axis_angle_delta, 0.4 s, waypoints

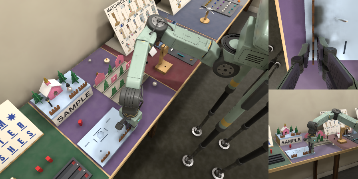R 516 402 39, 0 0 -100, 98 -21 0, 14. Base. Camera 350 707 827, 25 -52 -82, -90 -44 0

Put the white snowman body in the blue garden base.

position: 0.0 -0.5 3.8; rotation: -0.81 0.21 -0.54 0.1
base: 0.0 0.0 0.0
